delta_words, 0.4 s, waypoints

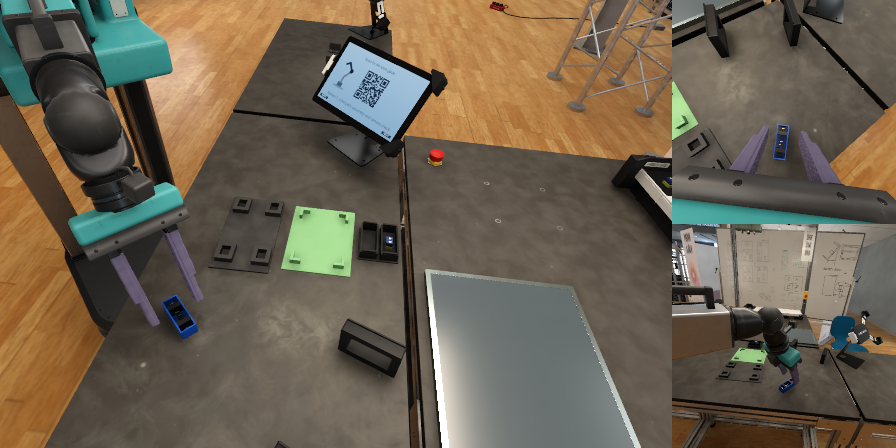R -201 501 315, 28 91 -32, -76 0 -65, 55. Camera 1459, 5 71 70, 100 -8 0

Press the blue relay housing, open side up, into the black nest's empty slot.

R down 4 away 1 tipaway 0
